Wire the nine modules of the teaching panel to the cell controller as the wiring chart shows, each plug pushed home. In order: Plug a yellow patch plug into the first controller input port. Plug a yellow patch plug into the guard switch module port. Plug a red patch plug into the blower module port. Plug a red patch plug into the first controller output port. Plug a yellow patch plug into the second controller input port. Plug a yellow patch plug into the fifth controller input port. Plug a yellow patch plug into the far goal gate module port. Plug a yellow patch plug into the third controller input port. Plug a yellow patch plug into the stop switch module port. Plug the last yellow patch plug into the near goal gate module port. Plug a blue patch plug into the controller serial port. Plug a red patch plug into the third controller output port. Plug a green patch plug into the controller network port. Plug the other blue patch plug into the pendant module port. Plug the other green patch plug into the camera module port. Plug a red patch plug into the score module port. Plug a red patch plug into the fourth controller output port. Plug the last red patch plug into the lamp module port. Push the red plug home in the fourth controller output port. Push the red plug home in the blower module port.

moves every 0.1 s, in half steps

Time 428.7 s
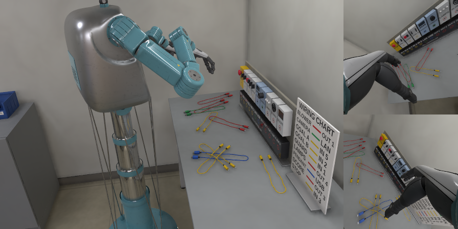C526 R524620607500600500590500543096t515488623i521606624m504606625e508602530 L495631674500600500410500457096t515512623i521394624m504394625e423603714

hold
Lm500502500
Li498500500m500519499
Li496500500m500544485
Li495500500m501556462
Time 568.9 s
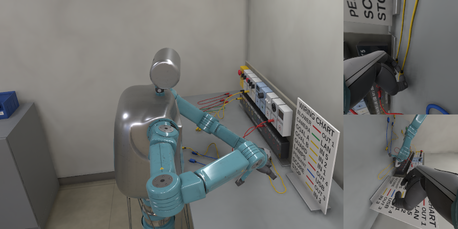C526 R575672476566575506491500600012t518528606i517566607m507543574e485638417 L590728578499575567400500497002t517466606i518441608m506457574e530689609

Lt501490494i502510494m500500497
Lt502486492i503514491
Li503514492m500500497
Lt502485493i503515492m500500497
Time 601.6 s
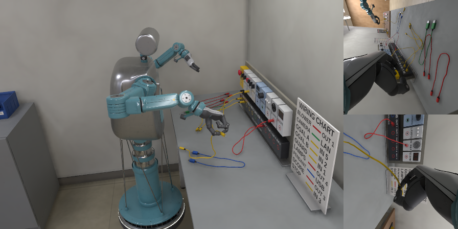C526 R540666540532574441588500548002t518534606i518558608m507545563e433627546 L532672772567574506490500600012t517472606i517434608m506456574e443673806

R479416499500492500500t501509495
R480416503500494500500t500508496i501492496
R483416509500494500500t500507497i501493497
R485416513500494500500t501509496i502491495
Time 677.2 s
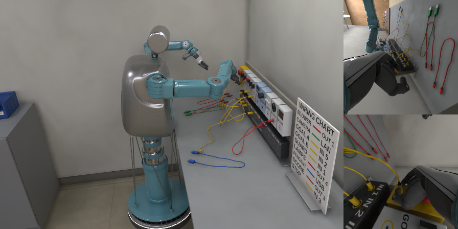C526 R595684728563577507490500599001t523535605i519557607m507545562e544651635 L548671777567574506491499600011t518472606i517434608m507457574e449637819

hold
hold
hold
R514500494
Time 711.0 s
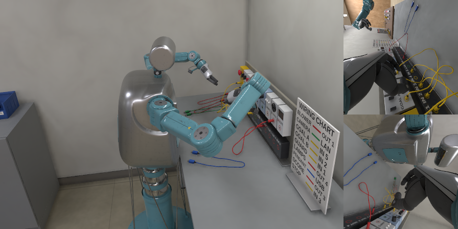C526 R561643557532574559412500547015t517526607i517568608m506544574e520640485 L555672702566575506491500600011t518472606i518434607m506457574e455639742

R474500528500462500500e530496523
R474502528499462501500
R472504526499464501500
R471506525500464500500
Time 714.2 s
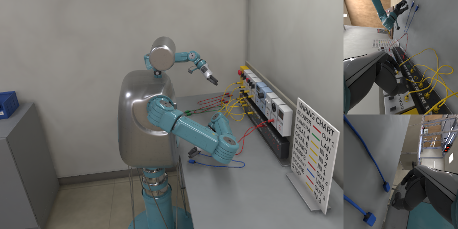C526 R506718581440574530455500411015t517526607i517568608m506544574e540674521 L555672702566575506491500600011t518472606i518434607m506457574e455639742

R500542500501498501500
R500540500
R500536500
R501532499
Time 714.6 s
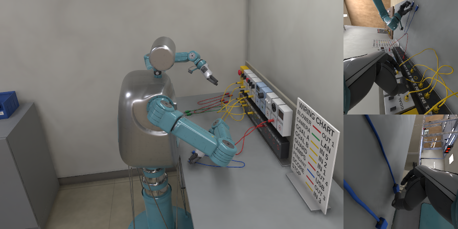C526 R506726581440574530456500410015t517526607i517568608m506544574e538678522 L555672702566575506491500600011t518472606i518434607m506457574e455639742

R500524500
R500516500
R500508500
R500504500
Rt501503500i501497500
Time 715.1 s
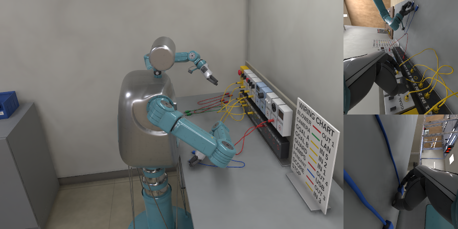C526 R506729581440574530456500410015t517526606i517568608m506544574e537679522 L555672702566575506491500600011t518472606i518434607m506457574e455639742

Rt501505500i501495500
hold
Ri501495500
Ri500495500
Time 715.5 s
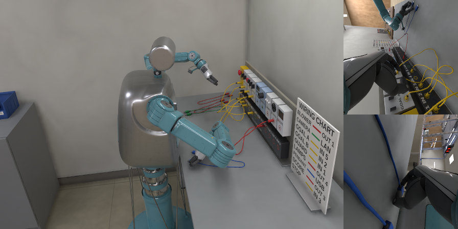C526 R506729581440574530456500410008t517530606i518564607m506544574e537679522 L555672702566575506491500600011t518472606i518434607m506457574e455639742

hold
Rt500502500i500495500
Rt501503500
Ri500498500
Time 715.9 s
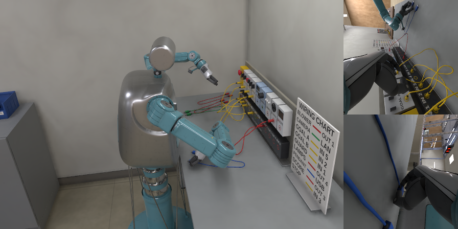C526 R506729581440574530456500410005t517532606i518561608m506543574e537679522 L555672702566575506491500600011t518472606i518434607m506457574e455639742

Rt501504498i501495498m500500499
Rt502509495i502490495m500500497
Rt502514492i503485491
Ri503486492m500500497
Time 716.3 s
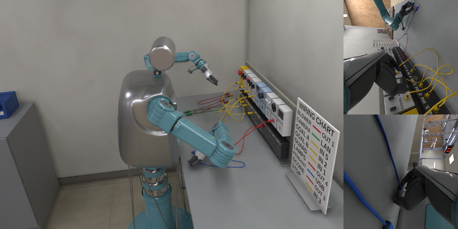C526 R506728581440574530456500410004t518533606i519561607m506544571e537679522 L555672702566575506491500600011t518472606i518434607m506457574e455639742

Rt502515493i503484492m500500497
Rm500500497
R500504500500500500500m500500497
R500504500m500500497
hold
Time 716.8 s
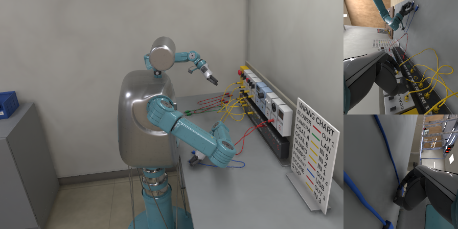C526 R506729581440574530456500410004t517533606i518561608m506544566e537679522 L555672702566575506491500600011t518472606i518434607m506457574e455639742

Rt502515492m500500497
hold
hold
R500490500m500501498
R500470500
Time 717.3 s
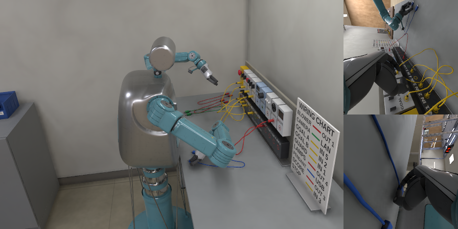C526 R506727581440574530456500410004t518533606i518561608m506544563e537679522 L555672702566575506491500600011t518472606i518434607m506457574e455639742

R501442501t501513493i503486492e515472495
R503422503500504500500t501509495i502490494m500501499e520462494
R509408508500512500500t500507496i501492495e517458488
R516404512500522500500t501508496i501490495e514456486
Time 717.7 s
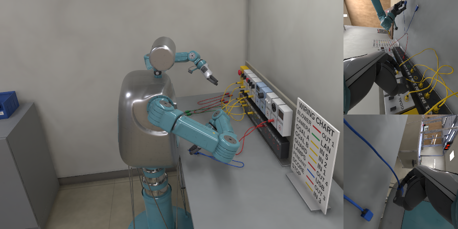C526 R507710582443575533450501413005t518533606i518560608m506545562e540672521 L555672702566575506491500600011t518472606i518434607m506457574e455639742

R522414518500530503500t501510495i502489494e511458483
R525428521500534503500t501512494i503487493
R527436523500536503500t501514493i503486492
R527438523501538501500t501515492i503485491
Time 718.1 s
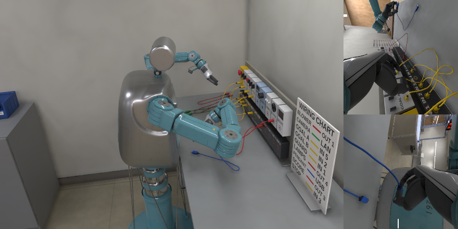C526 R513694587452574547430500428005t518533606i521560608m506545562e542664517 L555672702566575506491500600011t518472606i518434607m506457574e455639742

R526438522500538500500
R526440522500538500500t501511494i500488493
R526440522501536501500t501509495i502491494e500466483
R529440522501536501500t501508496i502491495e500464483
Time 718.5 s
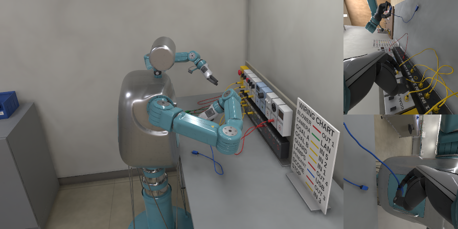C526 R520681592467574558413500450005t517533607i518560608m506545562e542657513 L555672702566575506491500600011t518472606i518434607m506457574e455639742

R529440522500538500500t501506497i502493496e498466484
R526440522500538500500e498470487
R526438522501538501500e498468487
R527440523501536501500e498468487
